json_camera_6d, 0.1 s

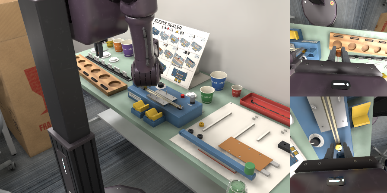R 2 -55 1426, 6 85 52, -86 31 -41, 29. L -223 -208 1455, 6 85 52, -64 -37 68, 17. Base. Camera 779, -6 -85 -52
{"right": {"position": [0.002, -0.055, 1.426], "rotation": [0.514, 0.418, -0.749, -0.855, 0.313, -0.413], "gripper": 0.029}, "left": {"position": [-0.223, -0.208, 1.455], "rotation": [-0.769, 0.368, -0.523, -0.637, -0.368, 0.678], "gripper": 0.017}, "base": [0.000, 0.000, 0.000]}

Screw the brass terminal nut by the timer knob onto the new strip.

{"right": {"position": [0.003, -0.056, 1.427], "rotation": [0.807, 0.264, -0.528, -0.587, 0.454, -0.671], "gripper": 0.029}, "left": {"position": [-0.223, -0.208, 1.455], "rotation": [-0.769, 0.368, -0.523, -0.637, -0.367, 0.678], "gripper": 0.000}, "base": [0.000, 0.000, 0.000]}
